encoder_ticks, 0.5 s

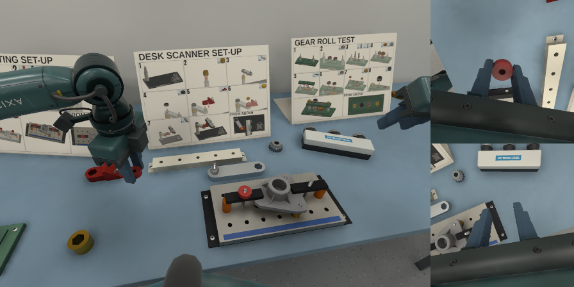R joints 120 93 -99 127 -99 85 41, 400 -404 235, 49 -7 -87, -14 -99 0, 34. L joints 95 37 -92 108 -86 90 143, 426 128 136, 0 1 -100, 95 -30 0, 28. Torso joints 399. Base. Camera 113 -8 483, 73 -9 -67, -12 -99 0
3410,3110,920,3490,923,3015,2517,34,3129,2474,998,3281,1065,3072,3676,28,399,0,0,2048

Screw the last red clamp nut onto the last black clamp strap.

3410,3109,920,3491,924,3016,2518,34,3129,2475,998,3282,1065,3071,3675,0,399,-15,-41,1921
